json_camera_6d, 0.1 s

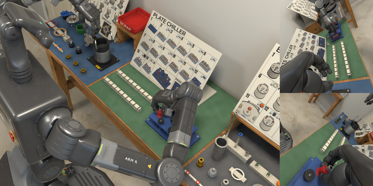R 86 78 1297, -1 62 79, -77 -51 38, 11, tips 15 33 124, 23 60 125, 6 58 125, -10 43 56, -22 42 51. L -218 -270 1366, 0 67 74, -87 -37 33, 14, tips 15 -32 124, 24 -61 126, 6 -61 125, -10 -40 66, -21 -39 59. Base. Camera 1103, 0 -67 -75
{"right": {"position": [0.086, 0.078, 1.297], "rotation": [-0.636, 0.601, -0.484, -0.771, -0.508, 0.384], "gripper": 0.011, "thumb": [0.015, 0.033, 0.124], "index": [0.023, 0.060, 0.125], "middle": [0.006, 0.058, 0.125], "ring": [-0.010, 0.043, 0.056], "little": [-0.022, 0.042, 0.051]}, "left": {"position": [-0.218, -0.270, 1.366], "rotation": [-0.492, 0.647, -0.583, -0.871, -0.366, 0.329], "gripper": 0.014, "thumb": [0.015, -0.032, 0.124], "index": [0.024, -0.061, 0.126], "middle": [0.006, -0.061, 0.125], "ring": [-0.010, -0.040, 0.066], "little": [-0.021, -0.039, 0.059]}, "base": [0.000, 0.000, 0.000]}

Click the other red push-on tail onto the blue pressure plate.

{"right": {"position": [0.088, 0.076, 1.301], "rotation": [-0.637, 0.599, -0.485, -0.770, -0.508, 0.385], "gripper": 0.000, "thumb": [0.017, 0.053, 0.117], "index": [0.022, 0.051, 0.122], "middle": [0.006, 0.048, 0.120], "ring": [-0.010, 0.043, 0.056], "little": [-0.021, 0.041, 0.051]}, "left": {"position": [-0.218, -0.270, 1.366], "rotation": [-0.492, 0.647, -0.583, -0.871, -0.366, 0.328], "gripper": 0.014, "thumb": [0.015, -0.032, 0.124], "index": [0.024, -0.061, 0.125], "middle": [0.006, -0.061, 0.125], "ring": [-0.010, -0.040, 0.066], "little": [-0.021, -0.039, 0.059]}, "base": [0.000, 0.000, 0.000]}
